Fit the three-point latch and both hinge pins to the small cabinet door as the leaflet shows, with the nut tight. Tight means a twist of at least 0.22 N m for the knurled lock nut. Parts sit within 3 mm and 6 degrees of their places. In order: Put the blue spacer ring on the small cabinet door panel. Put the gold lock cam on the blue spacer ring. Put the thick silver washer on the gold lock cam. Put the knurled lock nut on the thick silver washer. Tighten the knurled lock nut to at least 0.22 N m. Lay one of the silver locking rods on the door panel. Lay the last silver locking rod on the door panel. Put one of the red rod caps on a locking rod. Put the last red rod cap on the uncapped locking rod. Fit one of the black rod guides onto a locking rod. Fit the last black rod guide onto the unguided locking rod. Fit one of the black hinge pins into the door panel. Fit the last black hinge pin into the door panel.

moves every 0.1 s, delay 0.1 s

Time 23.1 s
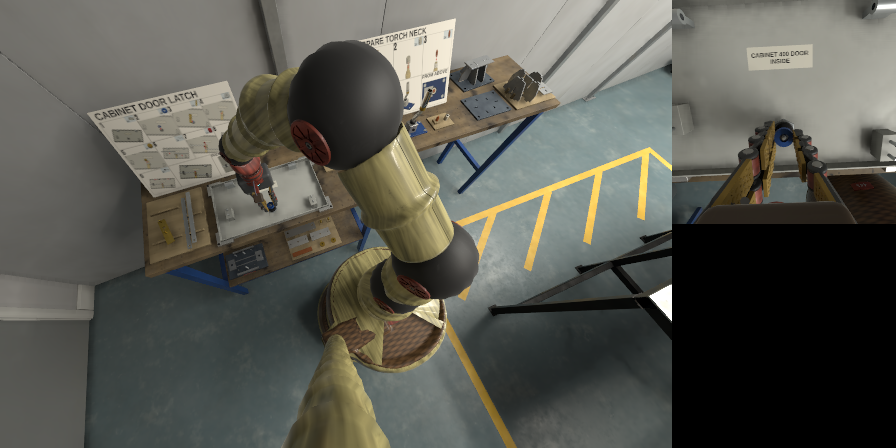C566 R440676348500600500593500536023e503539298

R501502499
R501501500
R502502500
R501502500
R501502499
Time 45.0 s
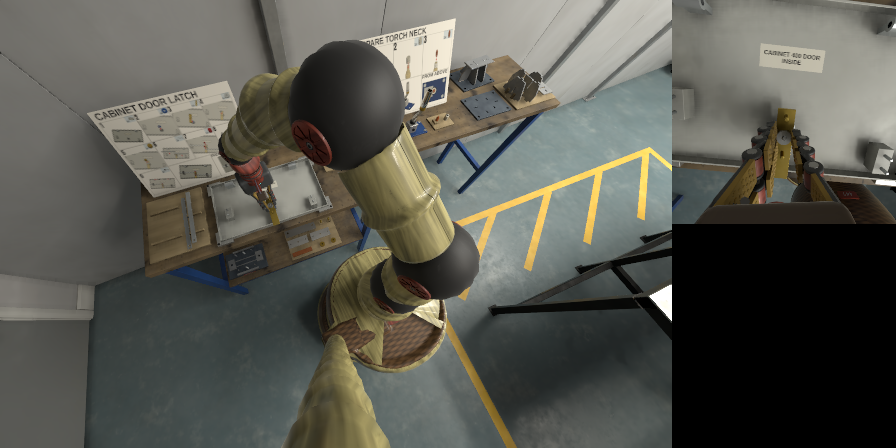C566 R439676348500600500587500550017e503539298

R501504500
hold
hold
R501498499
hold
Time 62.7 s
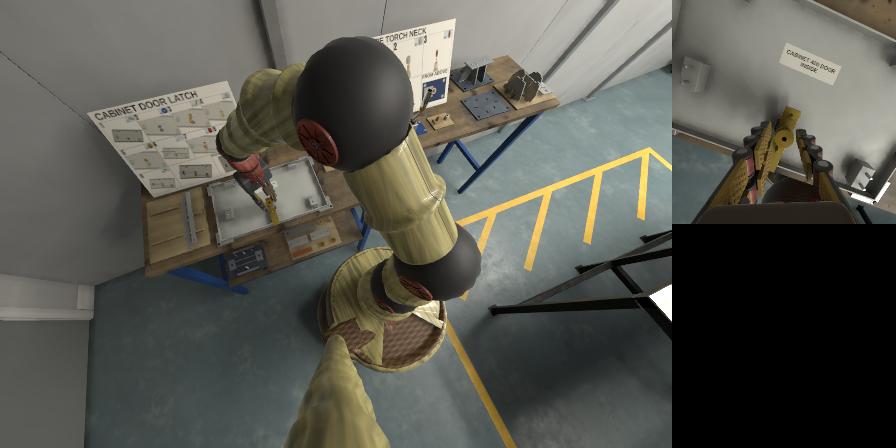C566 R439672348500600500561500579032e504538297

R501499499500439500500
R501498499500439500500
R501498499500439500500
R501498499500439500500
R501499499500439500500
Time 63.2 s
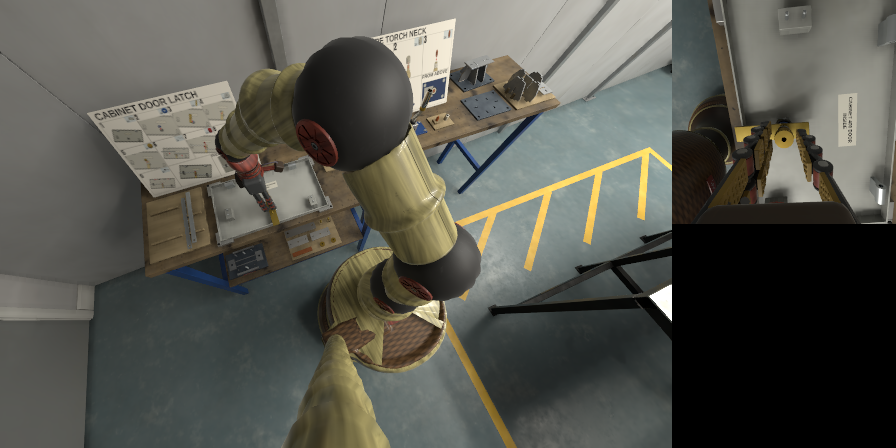C566 R439672347500600500458500591032e504538297

R501498499500439500500
R502498499499439500500
R502498499499439500500
R502499500500439500500
R501498499500441501500
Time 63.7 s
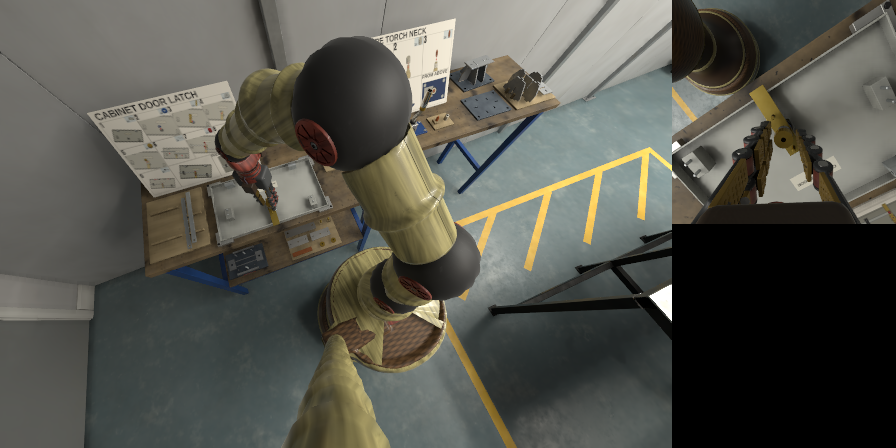C566 R439673347501600500400501504032e504538297

R502498499500450501500
R502498500500463500487
R502499500500479500500
hold
R501498499
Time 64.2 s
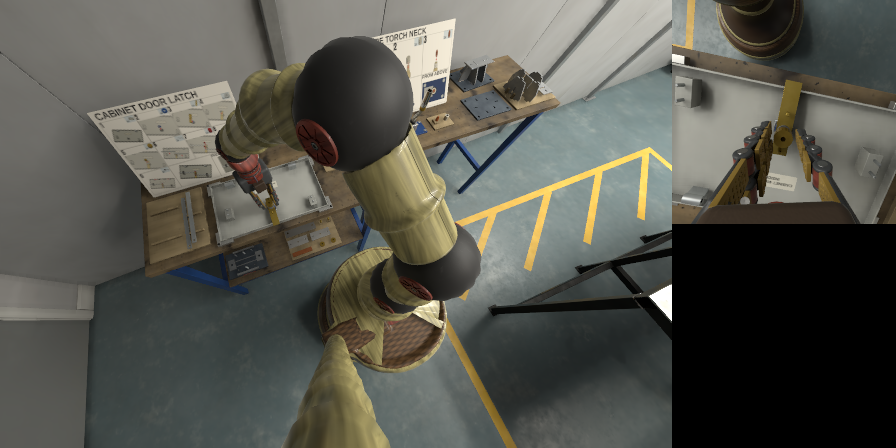C566 R439673347500600500420500440029e504538297

hold
hold
hold
hold
R500498499500513500500
R500498499500529500500
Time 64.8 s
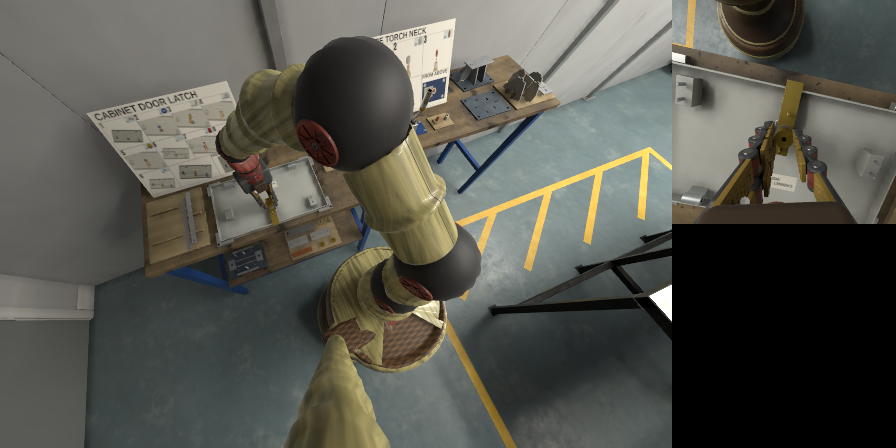C566 R439673347500600500419500442023e504538296

R500498499500545500500
R500498499500555501500
R500498499500560500500
R500498499500559500500
R500498499500546500500
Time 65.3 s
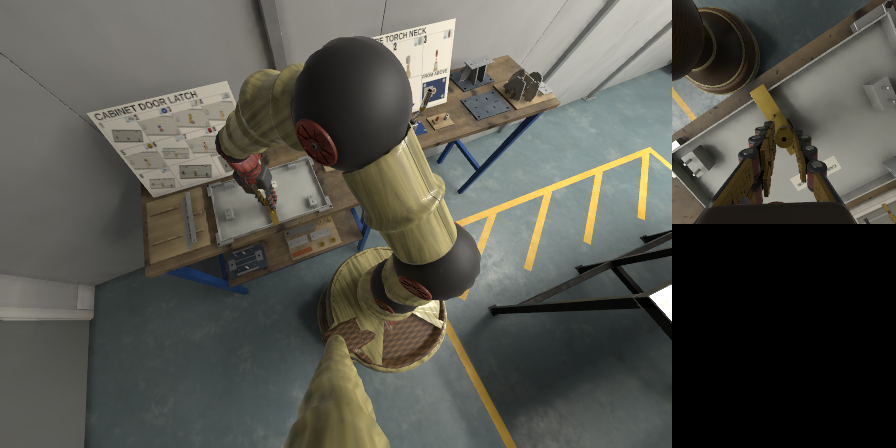C566 R439673347501600500403501525023e504538297

R500498499500531500500
R500498499500523500500
R501498500500522501500
R501498500500521501500
R501498500500521500500
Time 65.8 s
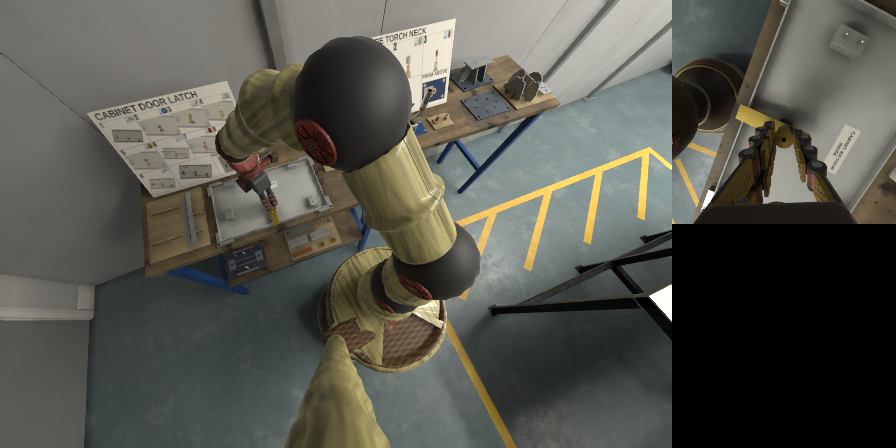C566 R439673347500600499428500570022e504538297

R501498500501521500500
R501498499501521500500
R501498500500520500500
R501498500500520500500
R501498500500520500500
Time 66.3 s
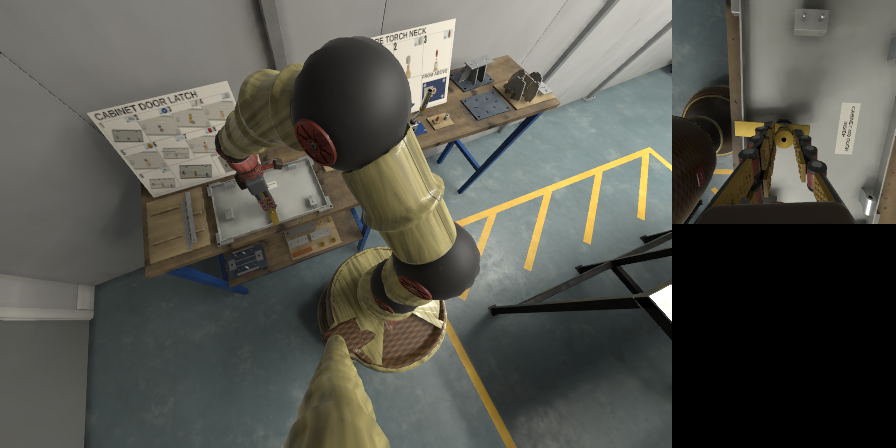C566 R439673347501600500458500591022e504538297

R501498500500523500500
R501498500500536501500
R501498500500548501500
R502498499500543500500
R502498499500530500500
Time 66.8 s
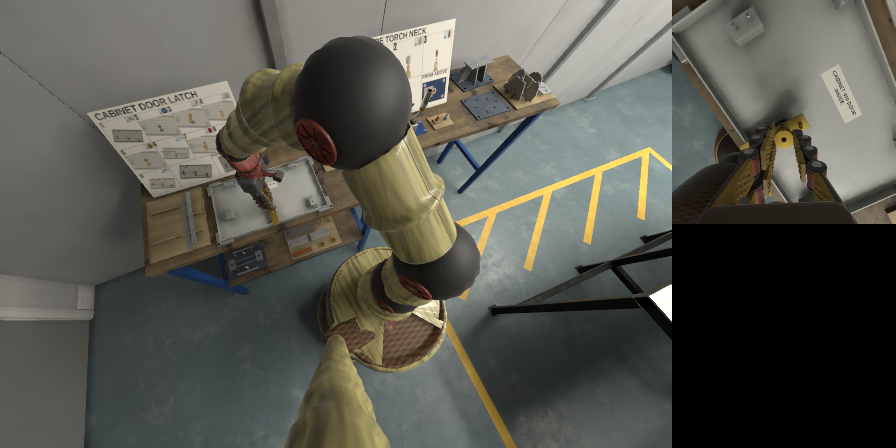C566 R439673348500600500519500598022e504538297

R502498499500522500500
R502498499500521500500
R502498499500520500500
R502498499500523500500
R502498499500536500500
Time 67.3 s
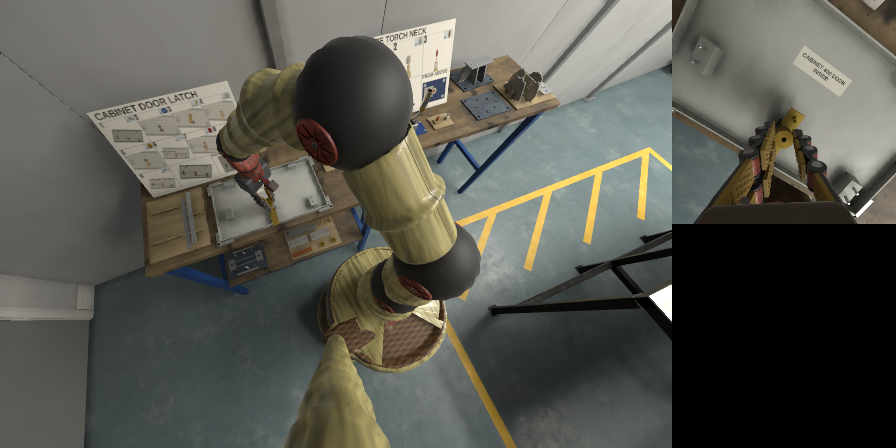C566 R439673348500600500556500583022e504538297

R502498499500548500500
R502498499500543500500
R502498498500530500500
R501498498500522499500
R501498498500520499500
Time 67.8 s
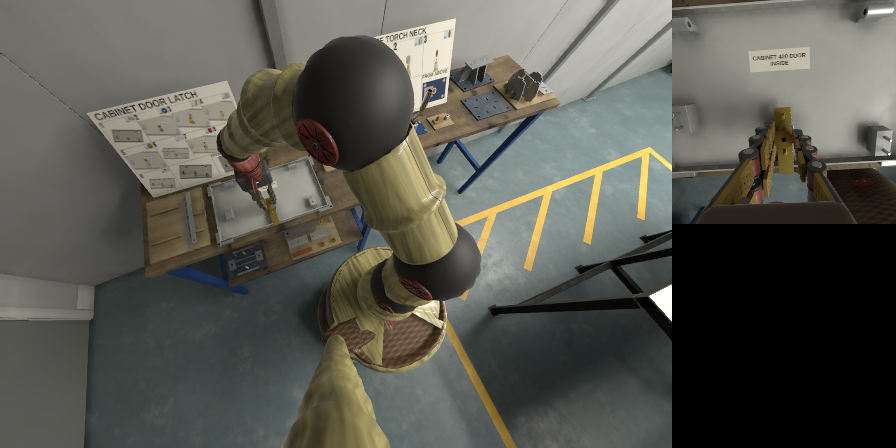C566 R440673348500600500595500531022e504538297

R501498498500520500500
R502498498500523500500
R502498498500536500500
R502498498500551500500
R501498498500559501500
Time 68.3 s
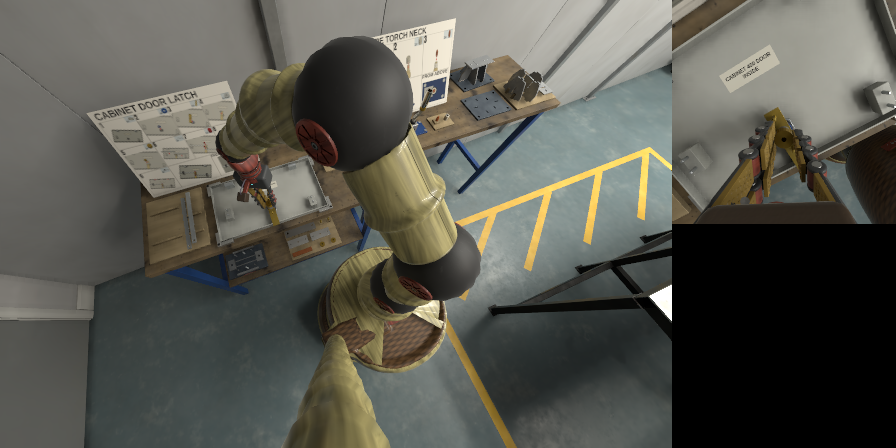C566 R440673347501600500598500481022e504538296

R501498498500561501500
R501498498500561501500
R501498498500561500500
R500498498500561500500
R500498498500560501500
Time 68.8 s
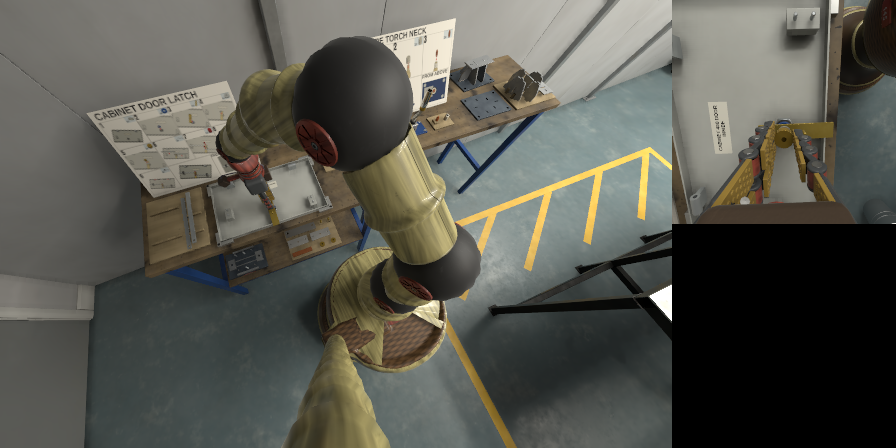C566 R440673347501600500528500404022e504538296

R500498498500550501500
R500498498500538501510
R500498499500522500509
hold
hold
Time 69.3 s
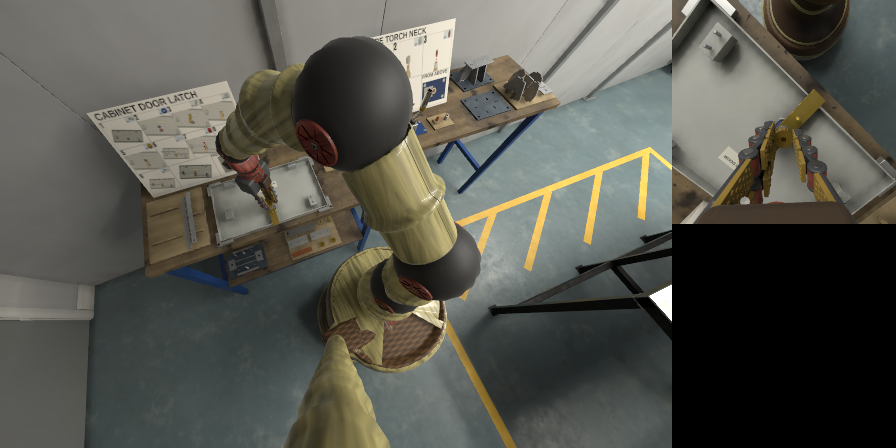C566 R439673347501600500461500408024e504538296

hold
hold
hold
hold
hold
R502498499500486500500
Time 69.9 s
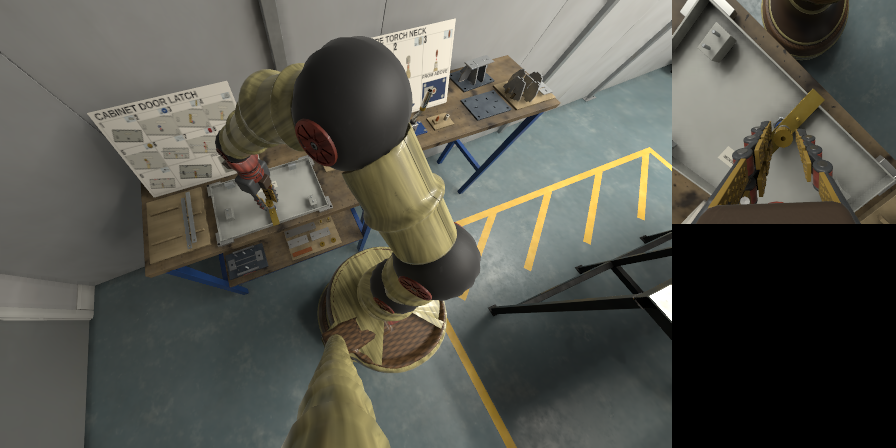C566 R439673347501600500461500408032e504538297

R502497499500471501500
R502497500500456501500
R501497500500446500500
R501498500500440500500
R501499500499439500500
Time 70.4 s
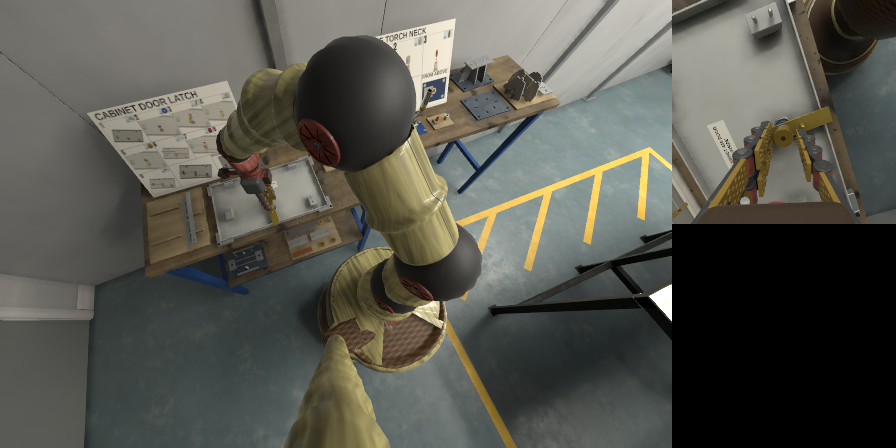C566 R440672347500600500517500402032e504538296

R502499500499439500500
R501498500500439500500
R501498500500439500500
R501498499500439500500
R501498500500438500500
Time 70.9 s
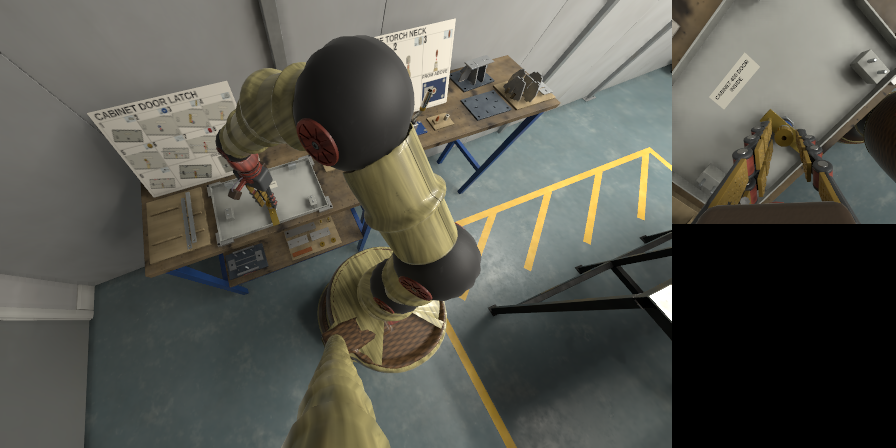C566 R440672347500600500596500471032e504538297

R501498500500438500500
R501498500500439500500
R500499499499439500500
R500498499499439500500
R501498500500439500500
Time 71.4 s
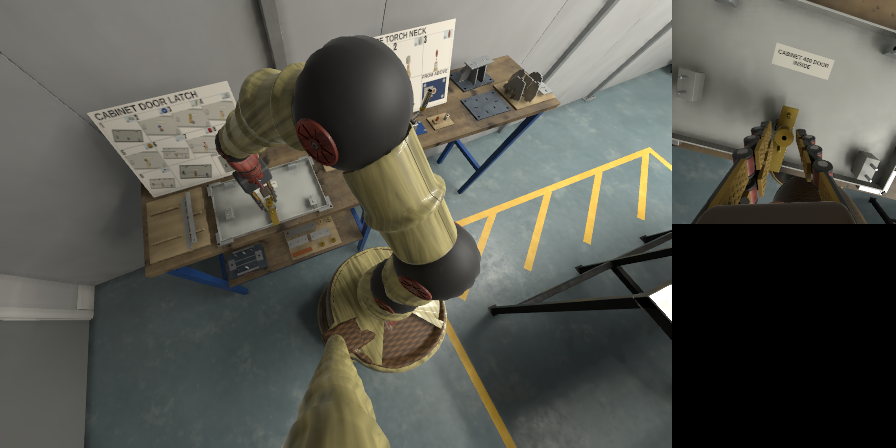C566 R439672347500600500569500572032e504538297

R501498500500439501500
R502499499500439501500
R501499499500439500500
R501498499500439500500
R501498499500439500500
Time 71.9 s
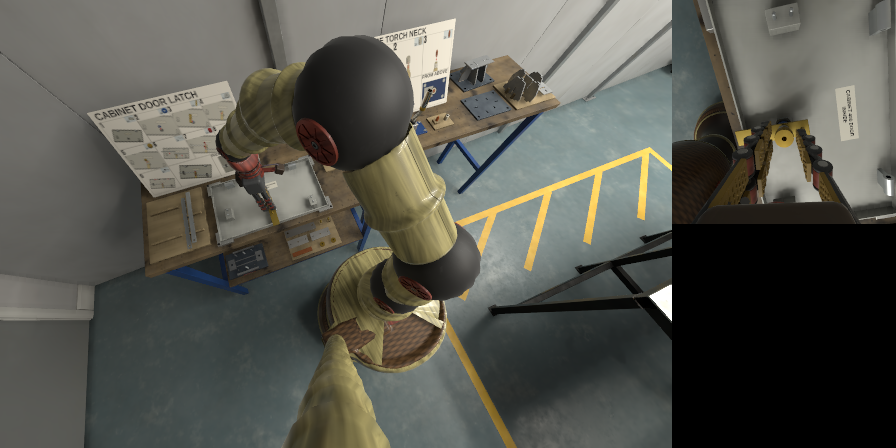C566 R439672347500600500467500595032e504538297

R502498499500439500500
R502498499500439500500
R501498499500439500500
R501498499499438500500
R502499499499440500500
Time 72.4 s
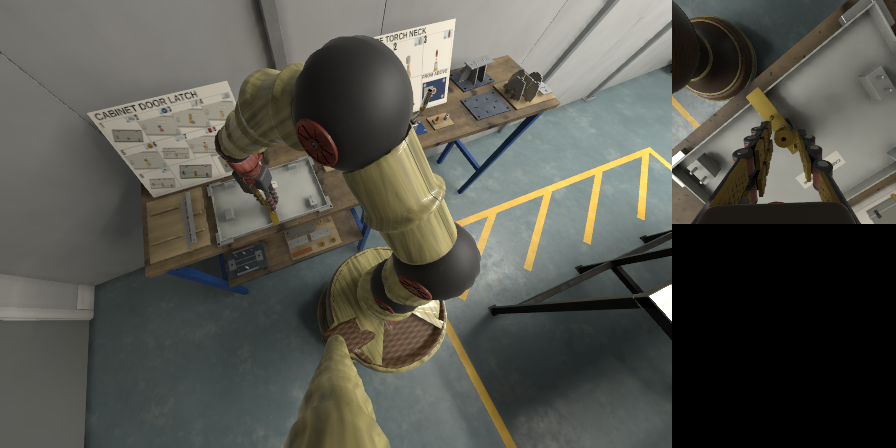C566 R439672347501600500401501514032e504538297

R502499500500450501500
R502498500500462501488
R502497499500479500500
R501498499
R501499500500499500500
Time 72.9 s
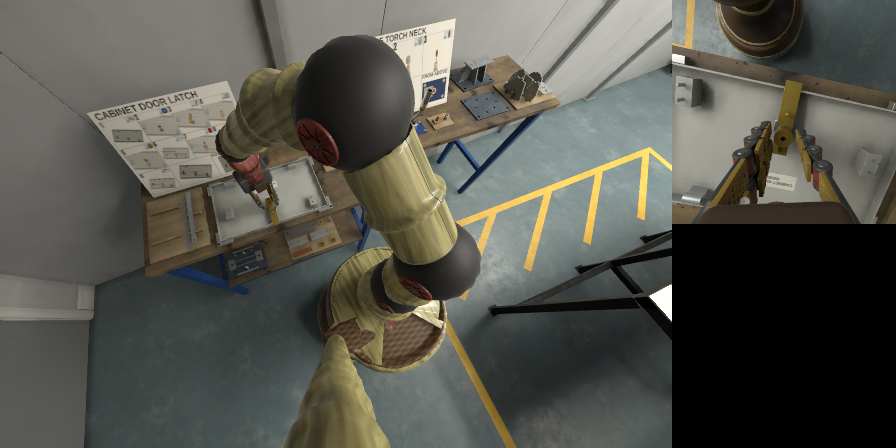C566 R439672347500600500420500440031e504537297

R501499500
hold
hold
hold
R500499499500514501500
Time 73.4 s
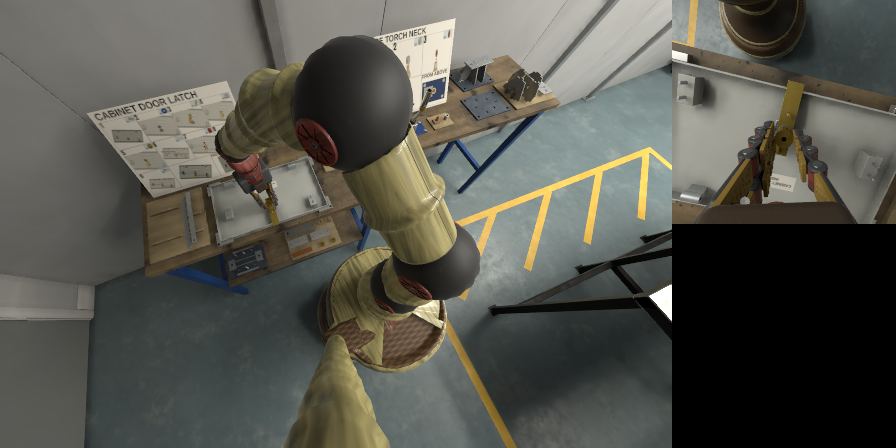C566 R439672347501600500421501439023e504538297

R500499499500529501500
R500499499500544500500
R501499498500555500500
R500499498500561500500
R500499498500562501500
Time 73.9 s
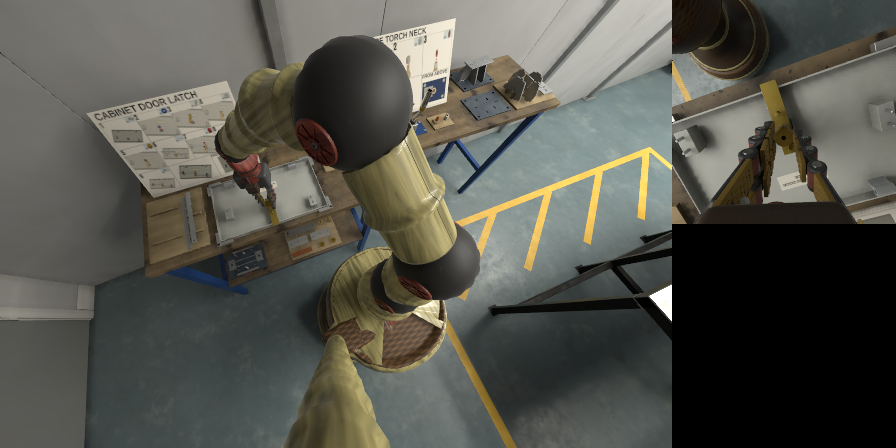C566 R439672347500600500400500502023e504538296

R500499498500562500500
R500499499500560500500
R500499499500546501500
R500499499500531501500
R500499499500523501500
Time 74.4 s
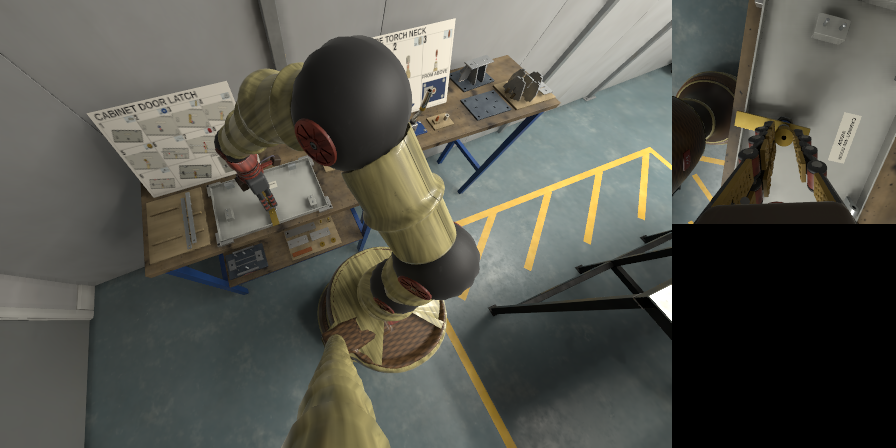C566 R439672347501600500443500582023e503538297

R500499499500522501500
R500499499500521501500
R500499499500521501500
R500499499500521501500
R500499499500521501500
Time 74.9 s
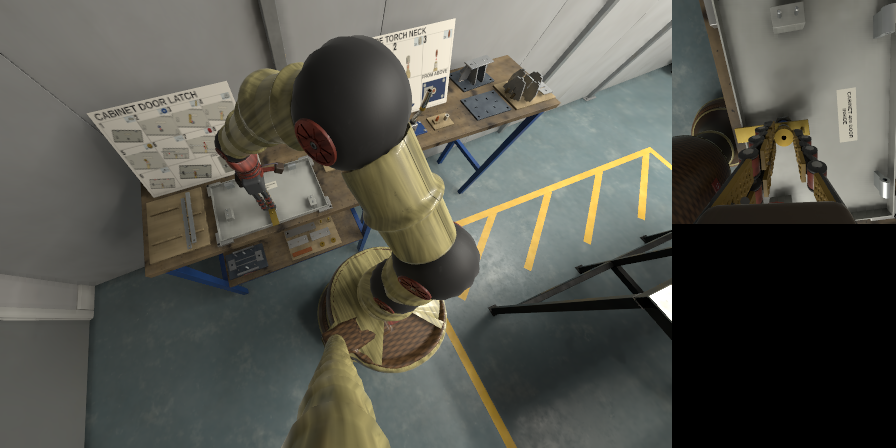C566 R439672347501600500477500597023e503538297

R500499499500521501500
R500499499500521501500
R500499499500521501500
R500499500500524500500
R500499500500538500500
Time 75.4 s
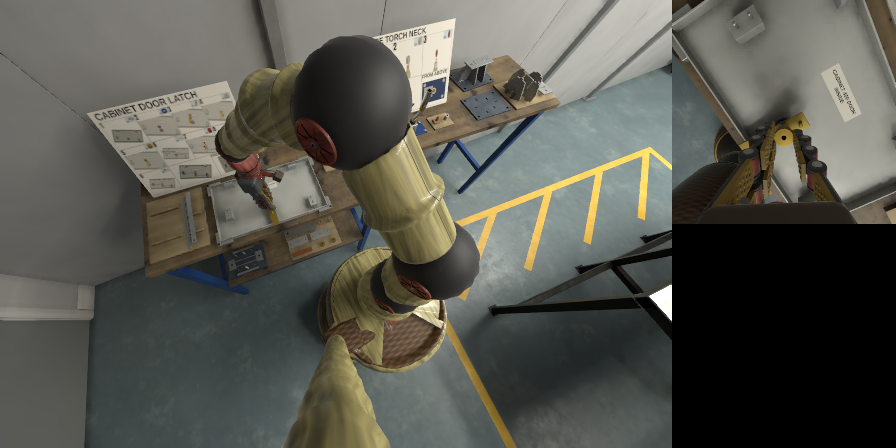C566 R439672347501600500514500599023e503538297

R501499500501552501500
R501499500501560501500
R501499500501562501500
R501499500500562500500
R501499500500562500500
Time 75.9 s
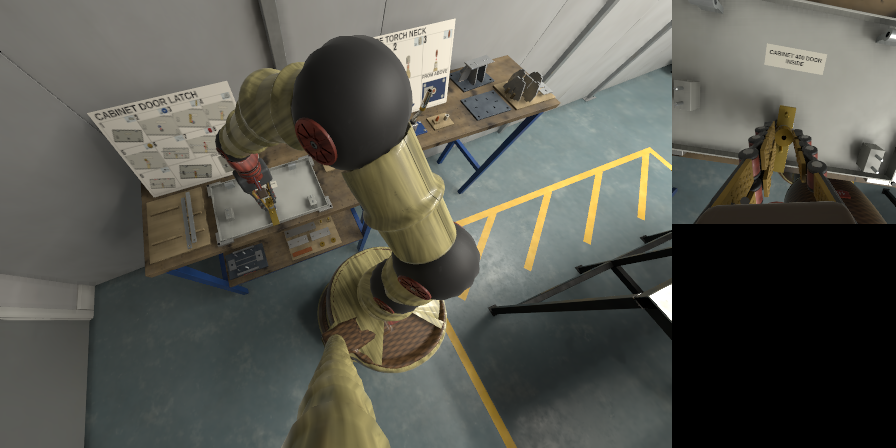C566 R439672348500600500589500546023e504538297

R501499500501561500500
R502499499501561500500
R502499499501561500500
R502499499500561500500
R502499499500561500500
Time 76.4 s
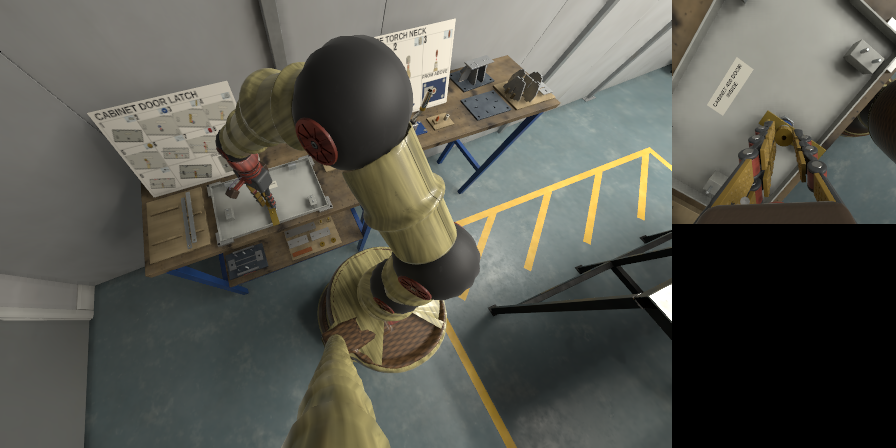C566 R439673347500600500581500442023e504538297

R502499499500562500500
R502499499501562500500
R502499498501560500500
R502499498500550500500
R502499498500538500510
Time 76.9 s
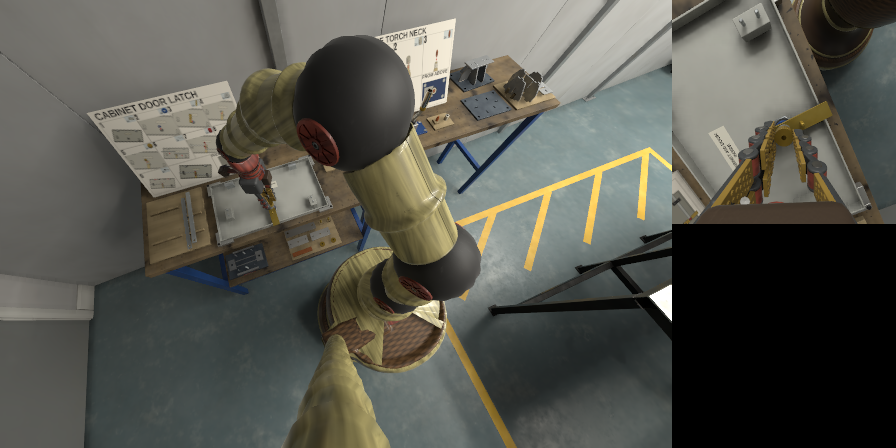C566 R440673347500600500486500401023e504538296

R502499498500521500509
hold
R502499498499501500500
hold
hold
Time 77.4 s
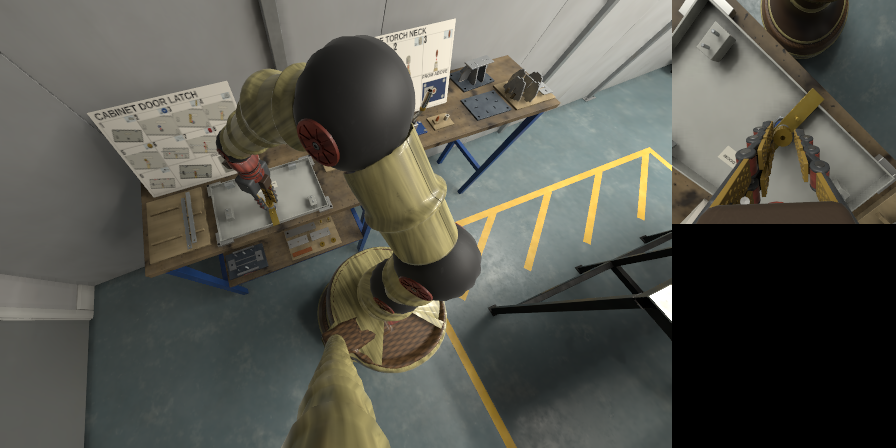C566 R439673347500600500461500408030e505537296

hold
R501498500
hold
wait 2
R501498500500487500500
R501497500500471500500
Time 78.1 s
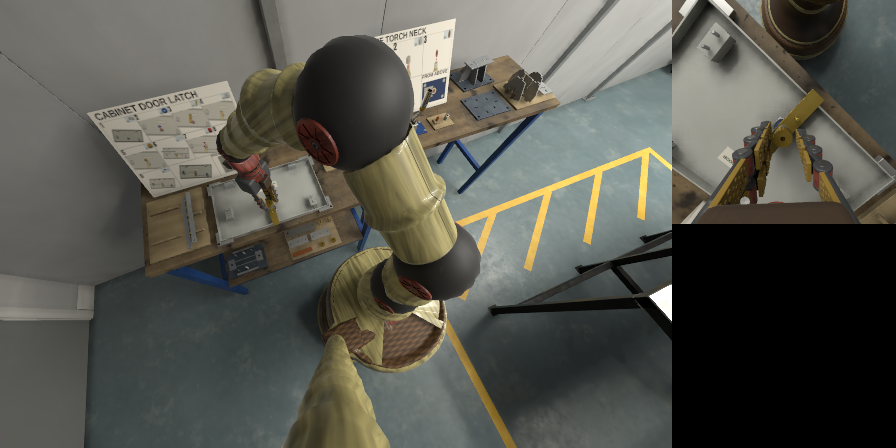C566 R440673347500600500461500408032e504538297

R502497500500456500500
R502497500500446500500
R502498500500440500500
R501498500500439500500
R501499500500439500500
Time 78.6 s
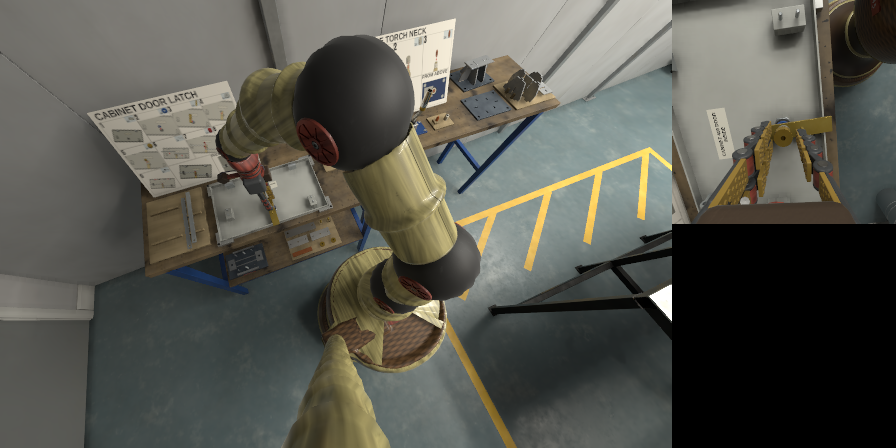C566 R440672347501600500538500408032e504538297

R501499500500439500500
R501499500499439500500
R501498500499439500500
R501498500499439501500
R501498500500439501500
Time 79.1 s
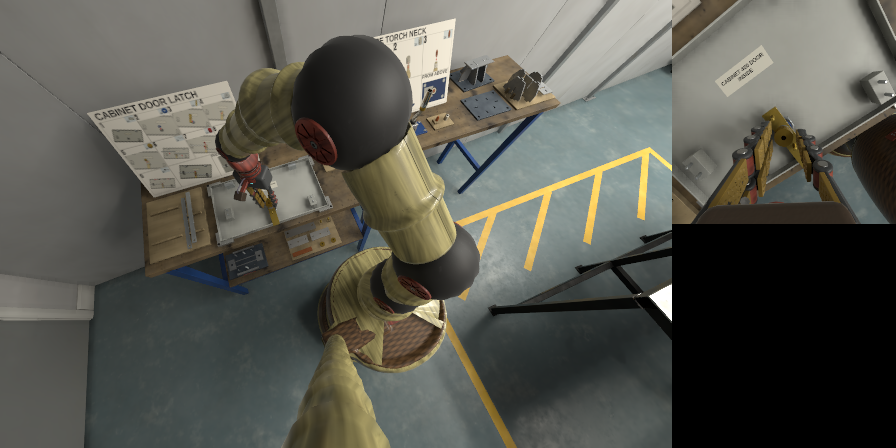C566 R440672347501600500600499492032e504538297

R501498499500439500500
R500498499500439500500
R500498499500439500500
R501498500500439500500
R501498499500439500500
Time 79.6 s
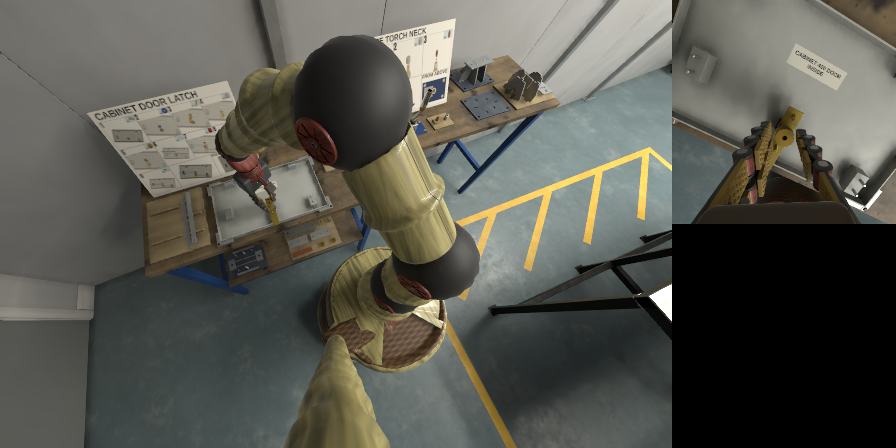C566 R439672347500600500553500585032e504538297

R501499499500439500500
R501499499500439500500
R502498499499439500500
R502498499499439500500
R501498500500439501500
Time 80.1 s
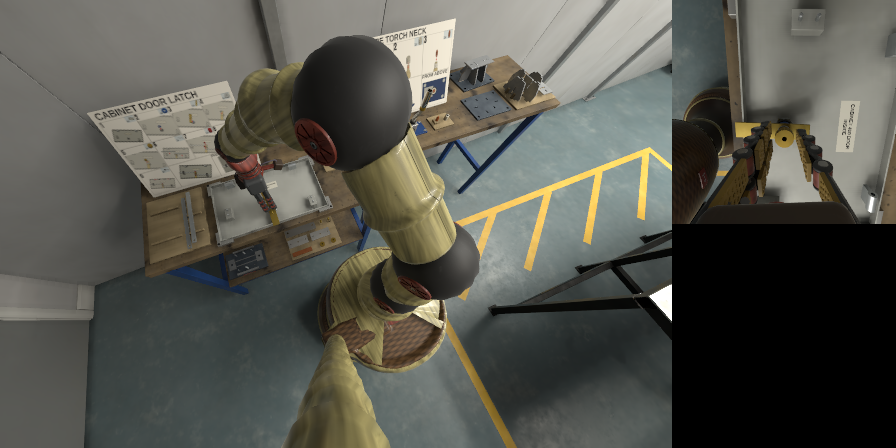C566 R439672347501600500448501586032e504538297

R501499499500439501500
R502498499500439500500
R502498499500439500500
R501498500500440500500
R502499500500450500500
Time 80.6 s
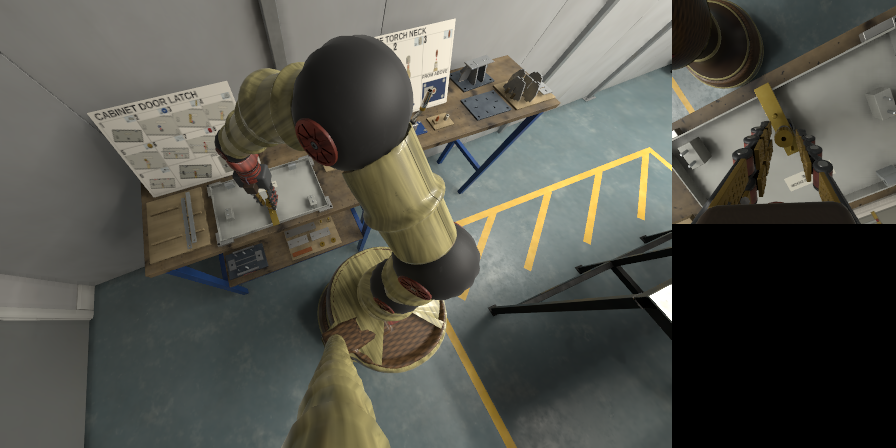C566 R439672347500600500400500493032e504537297

R502499499500462500488
R502498499500479501500
hold
R501498500500499500500
hold
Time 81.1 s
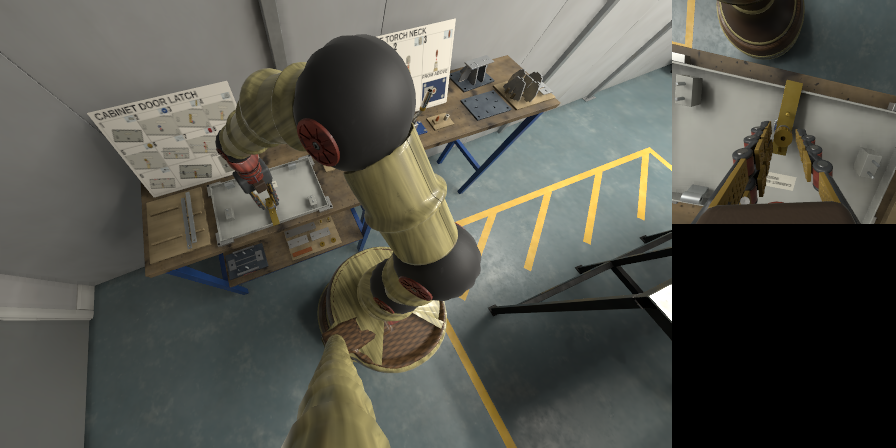C566 R439672347500600500420500440030e504537296

hold
hold
hold
hold
hold
R501499499500514500500
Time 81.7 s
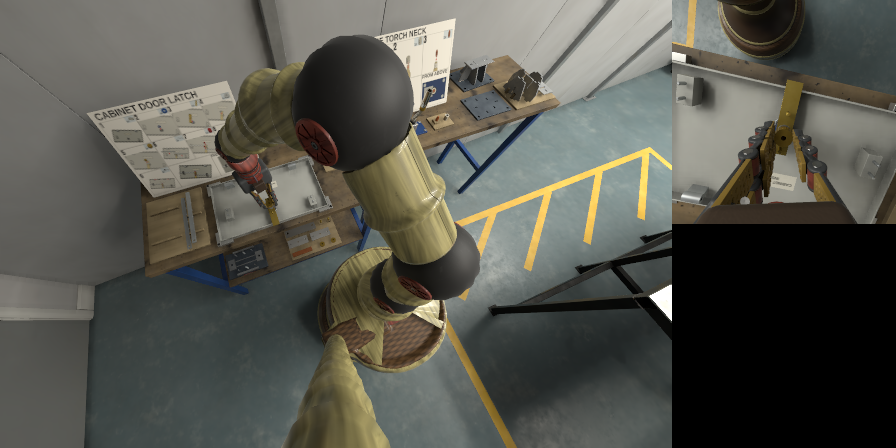C566 R439672347501600500420501440023e504537296

R501499499500529500500
R501499499500544500500
R501499499500552501500
R501499499500544501500
R501499499500531500500
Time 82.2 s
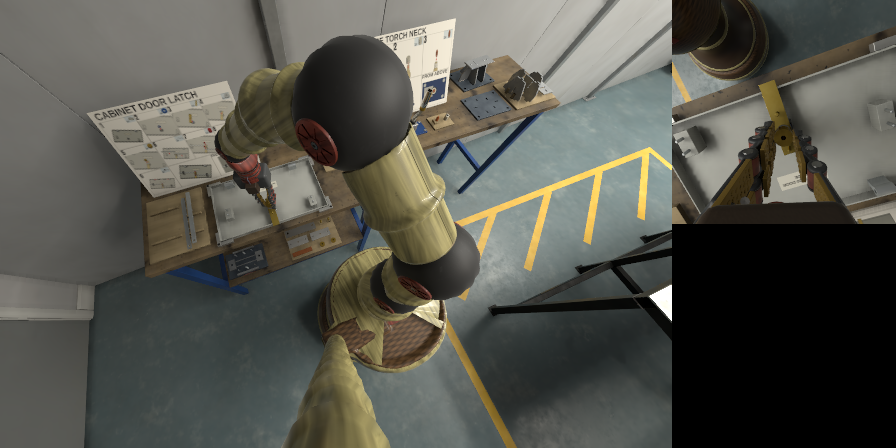C566 R439672347500600500400500500023e504538296

R501499498500523500500
R501499498500521500500
R501499498499520500500
R501499499499523500500
R501499499500537501500
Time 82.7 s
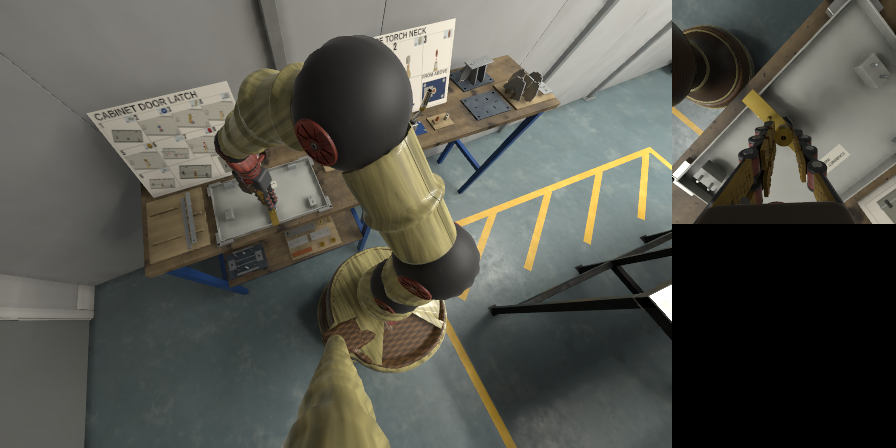C566 R439672347501600500408501539023e504538296

R501499499500549501500
R501499499500544500500
R501499499499531500500
R501499499500522500500
R501499499500521501500
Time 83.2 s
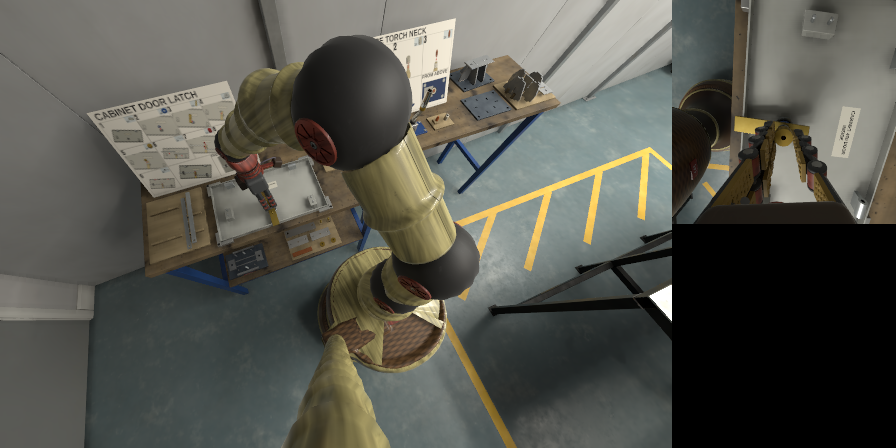C566 R439672347501600500454500589023e504538297

R501499499500521500500
R501499499499521500500
R501499499500520500500
R501499499500520501500
R501499499500521501500
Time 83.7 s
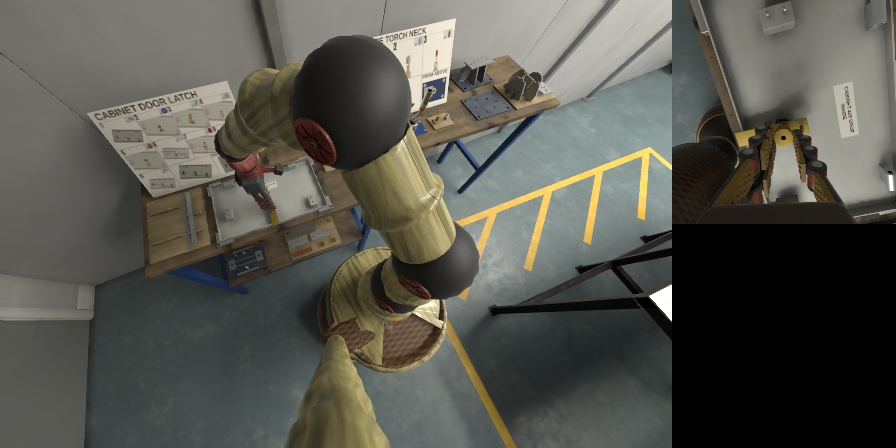C566 R439672347501600500485500599023e504538297

R501499499500521501500
R501499499500521500500
R501499499500523500500
R501499499500537500500
R501499499500552501500
